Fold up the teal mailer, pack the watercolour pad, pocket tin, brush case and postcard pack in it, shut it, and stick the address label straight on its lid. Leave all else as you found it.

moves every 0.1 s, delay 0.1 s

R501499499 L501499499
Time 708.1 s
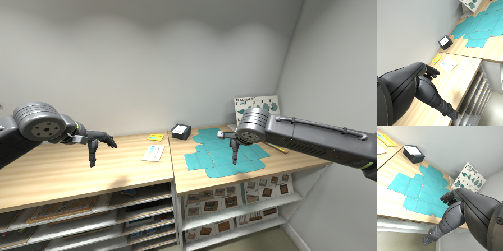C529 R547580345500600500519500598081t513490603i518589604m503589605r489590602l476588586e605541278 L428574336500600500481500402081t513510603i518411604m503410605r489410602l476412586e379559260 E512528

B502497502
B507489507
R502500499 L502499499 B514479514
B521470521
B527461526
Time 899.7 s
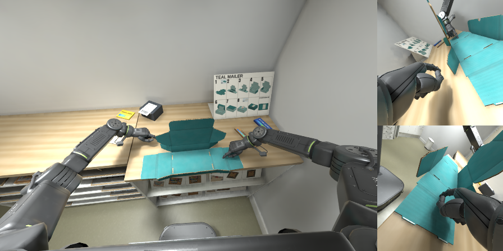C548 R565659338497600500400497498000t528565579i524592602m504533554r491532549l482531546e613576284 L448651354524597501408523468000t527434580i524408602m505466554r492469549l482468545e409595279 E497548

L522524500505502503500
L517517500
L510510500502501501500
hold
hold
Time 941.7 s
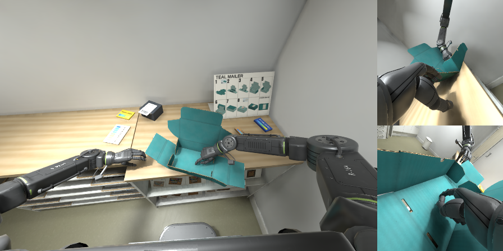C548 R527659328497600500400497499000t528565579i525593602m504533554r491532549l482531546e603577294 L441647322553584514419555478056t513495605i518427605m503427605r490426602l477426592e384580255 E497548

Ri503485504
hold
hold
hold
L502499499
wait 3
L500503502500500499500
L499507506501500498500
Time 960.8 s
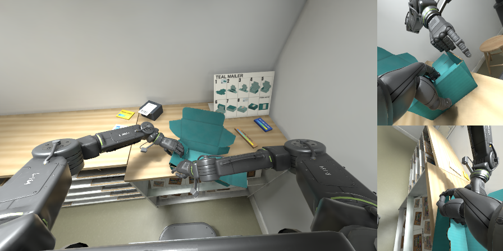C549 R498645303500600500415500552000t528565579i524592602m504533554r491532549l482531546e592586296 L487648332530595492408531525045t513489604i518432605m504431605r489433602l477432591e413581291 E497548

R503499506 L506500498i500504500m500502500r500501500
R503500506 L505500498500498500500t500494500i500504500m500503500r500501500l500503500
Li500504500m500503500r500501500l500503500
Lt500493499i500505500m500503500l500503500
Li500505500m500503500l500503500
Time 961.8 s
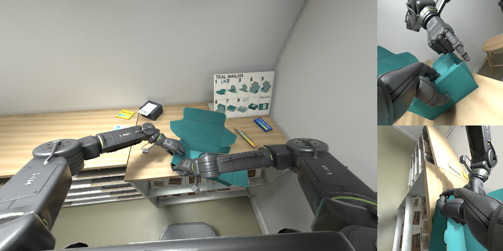C549 R499645306500600500415500552000t528565579i524592602m504533554r491532549l482531546e593585296 L489648331530595492408531523032t513482604i518437605m503437605r489437602l477440591e413581291 E497548

R500499501
R501499502 Lt499500500m501500500
R501499503
R501500504
R501500505 Lt500501500i500501500
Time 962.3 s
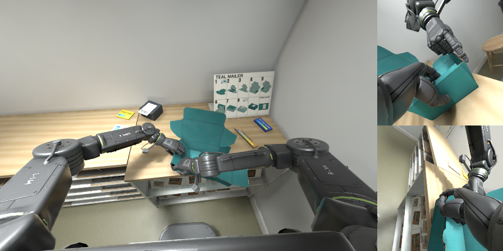C549 R499645307500600500415500552000t528565579i525592602m504533554r491532549l482531546e593584296 L489648331530595492408531523033t512482604i518437606m504436605r489437602l477440591e413581291 E497548

R501499505 Lm499500500
R502499505
R502500504
R502500503500501500500i499500500
R501500502
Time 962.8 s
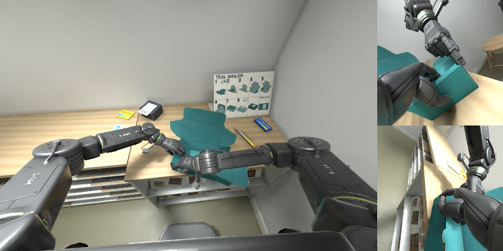C549 R500645309500600500415500552000t528565579i524592602m504533554r491532549l482531546e593584297 L489648331530595492408531523034t513483604i518437606m503436605r489437602l477440591e413581291 E497548

hold
hold
hold
L500501499501500502500
L499502499501500504500t501492499i500504499m500502500r500501500
L499503500502500505500t502482496i499510498m500505499r500503499
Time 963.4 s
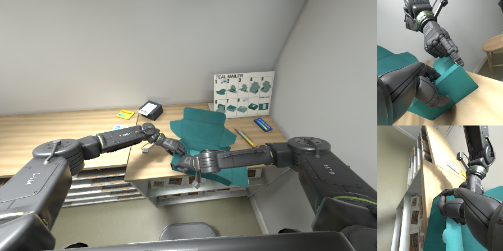C549 R500645310500600500415500553000t528565579i524592602m504533554r491532549l482531546e593584297 L489648331528596493407529523033t513482604i518437606m503436605r489437602l477440591e413580292 E497548

L498503500502500506500t502476493i499514497m500507498r500504499
L498503500502500506500t502479493m500507498
L498502499501500506500t502479493i500515496m501509498r500503500l500503500
L499502499501500504500t502479493i500517496m501509498
Lt502479492i500518495m501510498r500504500l500503500
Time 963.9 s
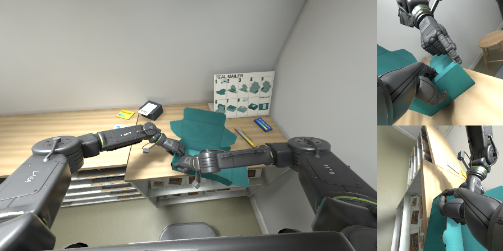C548 R500645310500600500415500553000t528565579i524592602m504533554r491532549l482531546e593584297 L488649332522597495405522523021t513474603i518440605m503440605r489440602l477441591e413578293 E497548

Lt502477490m500510497l500503500
Lt502475489i499518494r500504499l500502500
hold
L498502499
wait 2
L499501499499500498500t501487496i500509498m500505499r500502500
L499501500498500494500t500501500i500501500m500501500r500501500l500501500
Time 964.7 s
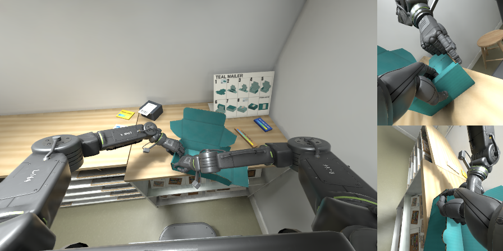C548 R500645310500600500415500553000t528565579i524592602m504533554r491532549l482531546e593584297 L488649332521598495405521524020t513474603i518441605m503441605r489441602l477444592e413578293 E497548

L500500500498499492500i500499500m500499500r500499500l500499500
L500499500498499490500t500501500i500499500m500499500r500499500l500498500
L501499500498499490500r500499500
L501498500498499490500
L502498500498500493500
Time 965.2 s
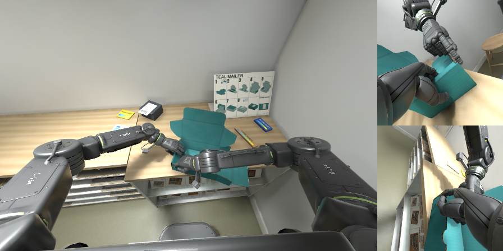C549 R500645310500600500415500553000t528565579i524592602m504533554r491532549l482531546e593584297 L488649332532595492408533522026t513478604i518439605m503439605r489439602l477442592e414582291 E497548

Lt500497499m500501499
hold
Lt500496499i500502499
Lt500495499r500500499
Lt500498500i500502500r500505500
L499499499t501490498i500506499m500503500
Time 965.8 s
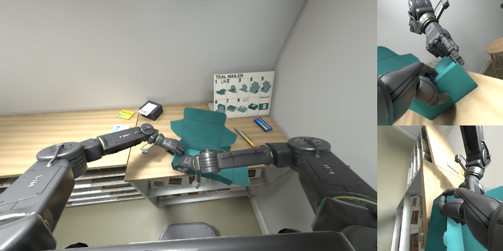C549 R500645309500600500415500553000t528565579i524592602m504533554r491532549l482531546e593584297 L489648332536593491410537522027t513478604i518439605m503439605r489439602l477441592e414584290 E497548

L498500499t502479493i499512498m501506499r501502500
L497501500t503470488i499516496m501508498r501504499
L496501500t503474489r501506498
L497501500t502476490i500517495m500509498l500503500
Lt502477489i500518494m500509497
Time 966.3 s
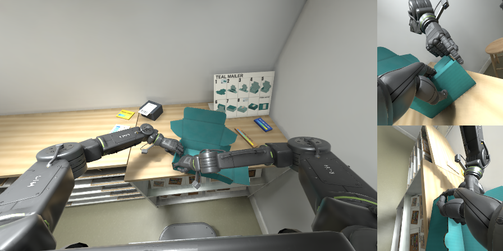C549 R500645309500600500415500553000t528565579i524592602m504533554r491532549l482531546e593584297 L488649332536593491410537522017t514471603i517441605m504441604r490442602l477441592e414584290 E497548

Lt502476489i500519494m500509497l500503500
Lt502475488
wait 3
L500501498t501481492i499513496m500506498r500503499l501501500
Lt500493498i500505499m500502499r500501500l500501500
Lt500501500i500499500m500499500r500499500l500499500
Lt500499500i501500500m501500500r501500500l499500500
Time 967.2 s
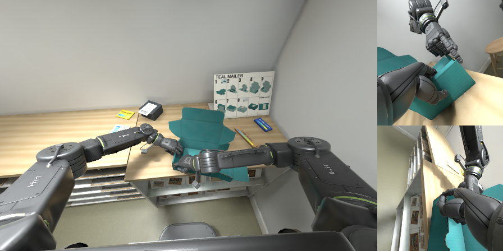C549 R500645310500600500415500553000t528565579i524592602m504533554r491532549l482531546e593584297 L488649333536593491410537522019t514473603i518441605m503442605r490442602l477444592e414584290 E497548

Lt500499500i500501500m500501500r500501500
Lt499502501i499501500m500499501r500499500l500501500
Lt499497500i499503499m500501500r499500500l501501500
Lt500492498i499506499m500502500r500501500
Lt500490497m500503499
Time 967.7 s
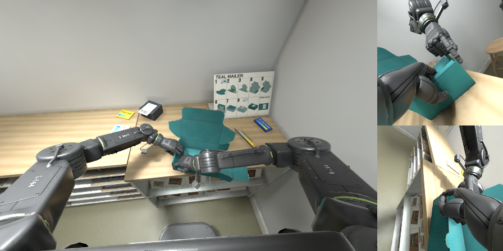C549 R500645310500600500415500553000t528565579i524592602m504533554r491532549l482531546e593584297 L488649332536593491410537522021t513474604i518440605m504441605r489441602l477443592e414584290 E497548

hold
L500501499t500493498
Lt501493498r500502500
Lt502484495i500510498m500505499r500503499
L499501499t503474488i499516495m500508497r500504499l500502500
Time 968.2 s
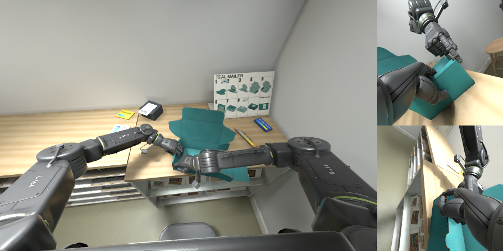C548 R500645310500600500415500553000t528565579i524592602m504533554r491532549l482531546e593584297 L488649333536593491410537522019t513473604i518441605m504441605r490442602l477443592e414584290 E497548

L498502499t503472487i499517495m500508497r500504499
Lm500509497l500503500
Li500517494r500504499l500504499
L499501499
hold
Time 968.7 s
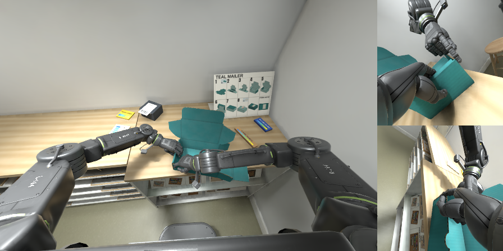C548 R500645310500600500415500553000t528565579i524592602m504533554r491532549l482531546e593584297 L487650333536593491410537522014t514470603i518443605m503443605r489443602l476445592e414584290 E497548

hold
R501497498
R502495496
R504491494500499500500
R508489494501498501500
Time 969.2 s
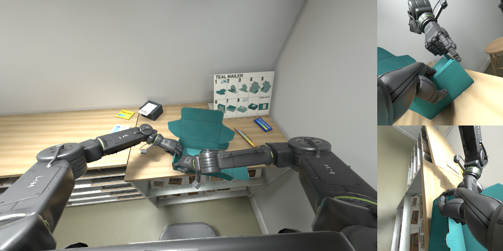C548 R500644309500600500415500553000t528565579i524592602m504533554r491532549l482531546e594583297 L487650333536593491410537522014t514470603i518443605m503443605r489444602l476445592e414584290 E497548

R518486497501495502500
R529485502502492504500e531475489
R536484507502490505500
R539484508502489505500
R534486507502491504500
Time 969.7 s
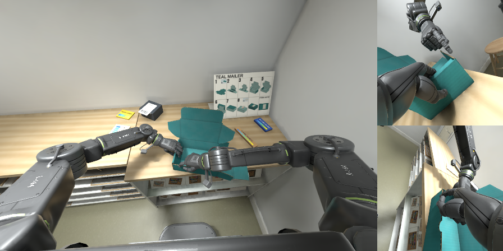C548 R511638310495600502410495543000t528565579i524592602m504533554r491532549l482531546e605574292 L487649333536593491410537522014t514470603i518443605m503443605r489444602l476445592e414584290 E497548

R527490506502493503500
R516494503501495502500
hold
hold
hold
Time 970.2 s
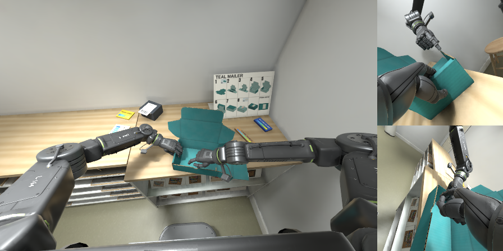C548 R518635312492600503407491537000t528565579i524592602m504533554r491532549l482531546e612568288 L487649333536593491410537522014t514470603i518443605m503443605r489444602l476445592e414584290 E497548

hold
R501503503500498502500
R502506507501495504500
R502511513501491507500
R501514516502488510500
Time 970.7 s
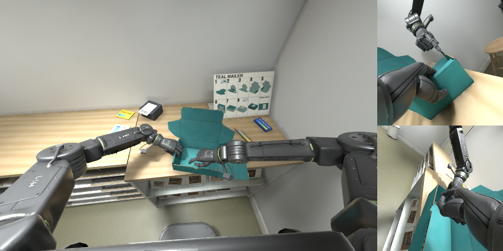C548 R518638314487599503406487531000t528565579i524592602m504533554r491532549l482531546e611567289 L487649333536593491410537522014t514470603i518443605m503443605r489444602l476445592e414584290 E497548

R499517518502486512500
R501517524504487512500e449442550 Le502501500
R506516530505489511500e450454544 Le502501500
R509516529505488510500e460479529 Le502501500
R505520520503487510500e472507517
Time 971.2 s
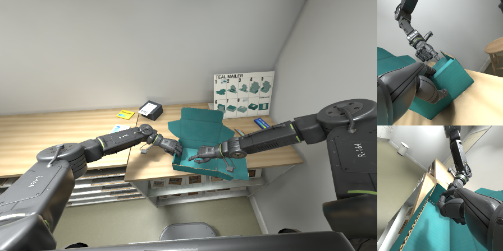C549 R518644323471596504405471514000t528565579i524592602m504533554r491532549l482531546e597552303 L487650332536593491410537522014t514470603i518443605m503443605r489444602l476445591e414584290 E497548

R498526513501488510500e478526511
R492531508500490510500e481539506
R487534506500492510500e483547501
R485535505501493509500e483549498
R485533504501495508500
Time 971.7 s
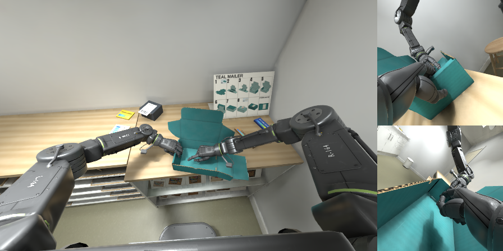C549 R514657328457590499410457499000t528565579i524592602m504533554r491532549l482531546e589567305 L487650332536593491410537522014t514470603i518443605m503443605r489444602l476445591e414584290 E497548

R483525503501497506500e484539496
R482517503
R484510502e491520496
R488505501
R492502500
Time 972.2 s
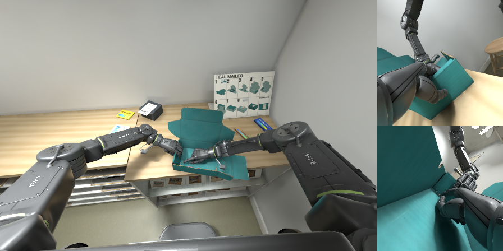C549 R508663329453588499412453497000t528565579i524592602m504533554r491532549l482531546e584578304 L487650332536593491410537522014t514470603i518443605m503443605r489444602l476445591e414584290 E497548

R496501500
hold
hold
hold
R498499500
R495499500
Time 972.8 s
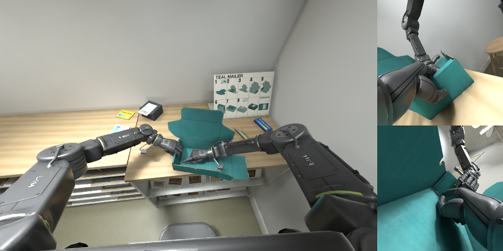C549 R507664330453588499412453498000t528565579i524592602m504533554r491532549l482531546e583579304 L487650333536593491410537522014t514470603i518443605m503443605r489444602l476445591e414584290 E497548

R493499500
R492499500
R492499500i501500500
R491500500
R493500500
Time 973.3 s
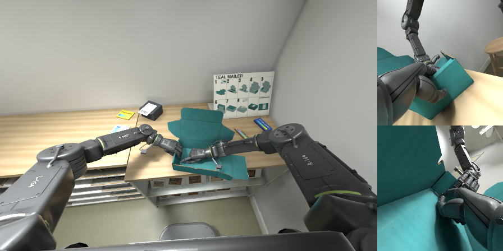C548 R504663330453588499412453498000t528565579i524589603m504533554r491532549l482531546e582579304 L486650333536593491410537522013t514470603i518444605m503444604r489444602l476445591e414584290 E497548

Ri500504499
Li499515495
Ri499506498
R497501499i499507498
hold
R500499499i499508497
R505497498
R513493496i499510496
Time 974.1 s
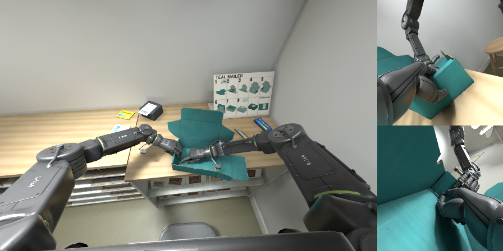C549 R505663330453588499412453498000t528565579i524591602m504533554r491532549l482531546e582579304 L487650333536593491410537522013t514469603i517444605m503444604r489445602l476445591e414584290 E497548

R522489494e523492493
R531482493500501499500i500502499
R535472493500503500500i500496501
R538461494499505500500i501495502
R538453493499506500500e548466479
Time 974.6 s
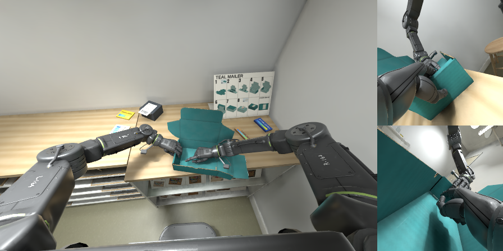C549 R516655328453588501412453500000t528565579i524594601m504533554r491532549l482531546e595572300 L487650332536593491410537522013t514469603i517443605m503444604r489445602l476446591e414584290 E497548

R539448494500508502500
R540447495501510505500
R541447496501512509500
R542448497501513512500
R542449498502513513500e541489447
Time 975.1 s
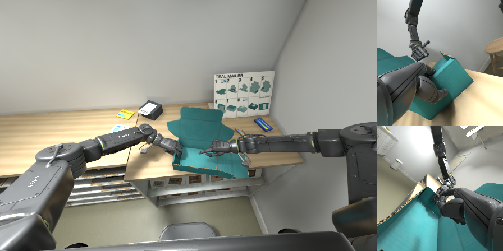C549 R532633327448585509416447512000t528565579i524592602m504533554r491532549l482531546e615559286 L487649333536593491410537522013t514469603i517443605m503444604r489445602l476446591e413584290 E497548

R543449500502514514500
R543452506503514514500
R543455517503514513500
R542459527504514513500
R540462533504514512500
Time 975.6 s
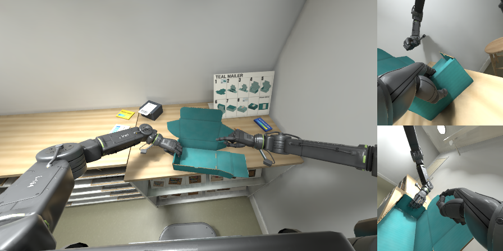C548 R548614332437574523430433525000t528565579i524592602m504533554r491532549l482531546e627556268 L487649333536593491410537522013t514469603i517443605m503444604r489445602l476446591e413584290 E497548

R534469540504512510500
R524480549
R511490553
R498496550
R486498538 Lt501475488m501508497r500502500
